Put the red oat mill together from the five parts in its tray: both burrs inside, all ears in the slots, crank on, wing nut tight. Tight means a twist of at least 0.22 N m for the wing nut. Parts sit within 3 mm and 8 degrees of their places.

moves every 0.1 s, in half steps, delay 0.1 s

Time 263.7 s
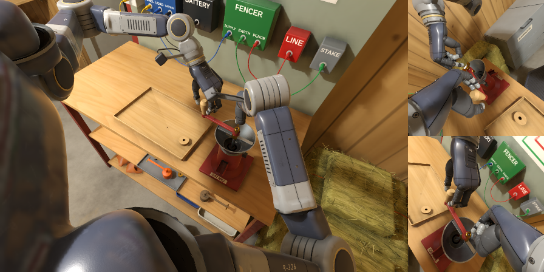C553 R532618348500600500513500599000t521544580i517548624m506544575r490540566l478539560e553602256 L507623368500600500428500569038t515480624i524428625m507426625r490460566l479461560e415575405

Lt500496500i500505500m500505500
Lt500496500i500505500m500505500
Lt500495500i500505500m500505500
Lt500495500i500505500m500505500
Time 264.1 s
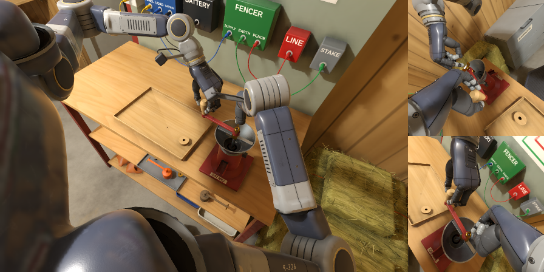C553 R532618348500600500513500599000t521544580i517548624m506544575r490540566l478539560e553602256 L507623368500600500428500569026t515475625i524435626m507433625r490460566l479461560e415575405

Lt500495500i500505500m500505500
R500500497 Lt500500499i500506500m500505500
R510500490 Lt500496499i500502499m500501499
R521504481 Lt501488497i499505498m499504498r500500499l500499498
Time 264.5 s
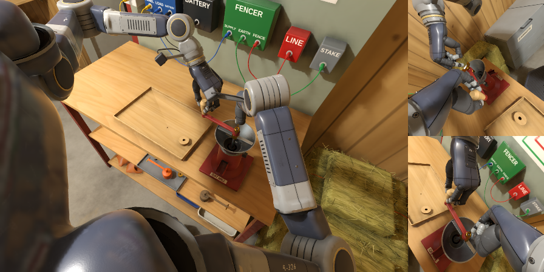C553 R532618348500600500513500599000t521544580i517548624m506544575r490540566l478539560e553602256 L507623368500600500428500569018t515472625i524439626m507437626r490460566l479461560e415575405

R524510478 Lt502480494i498507497m499506497r500500497l500500497
R519516479 Lt502479493i498510496m499509496
R510520487 Lm500509496r500500497l501500497
R502522493 Lr500500497
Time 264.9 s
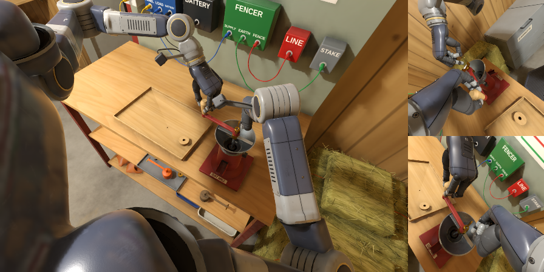C553 R537620344500600500513500599000t521544580i517548624m506544575r490540566l478539560e552605251 L507623368500600500428500569015t515469624i524440625m506438625r490460563l479461557e415575405

R493514488500498500500 Lt502481494i498510497l501499498
R482504478500496500500 Lr500500497l500500498
R472500484500494500500
R465498495500494500500 Lr500499497l500500498
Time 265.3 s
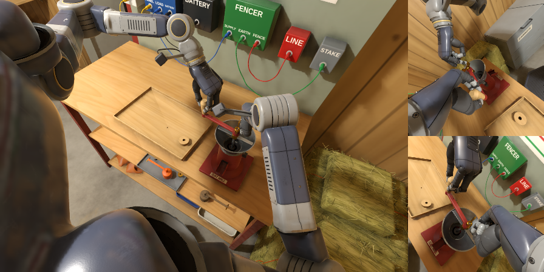C553 R536623342500600500512500599000t521544580i517548624m506544575r490540566l478539560e550608248 L507623368500600500428500569015t515469624i524440625m506438625r490460561l480460555e415575405

R468498508500494500500i499503501e505492519
R471500521500492500500
R483500529500494500500 L500496497503500503500r499499498l500499499
R492500535500494500500 L502492496507500505500
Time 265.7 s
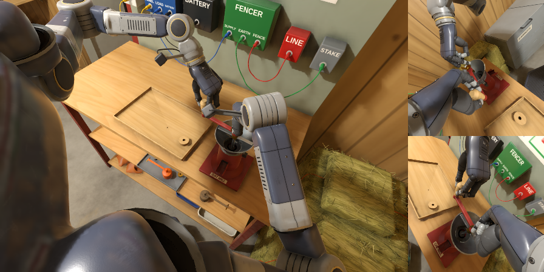C553 R530623343500600500507500600000t521544580i517548624m506544575r490540566l478539560e551607251 L507623368500600500428500569015t515470624i524440625m506438625r490459558l479460553e415575405

R505500532500494500500i500502501 L502492493508500507500
R517500527500494500500i500502501 L502492493508500507500r500498499l500499499
R526500520500494500500i500501500 L502494493508500507500
R532500511502494499500i500499500 L502494496506500508500e522472502
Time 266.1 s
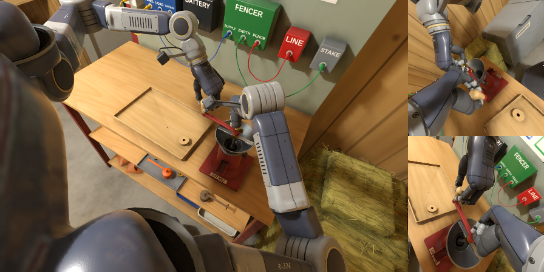C553 R529623350500600499502501600000t521544580i517548624m506544575r490540566l478539560e552605257 L507622367496600504428494569015t515470624i524440625m506439625r490458556l479459552e418571405

R534500498502494499500i500499500 L502494496504500505500e514480502
R534500485i500499500 L500496497
R528500475500496500500i500501500
R519500467500494500500
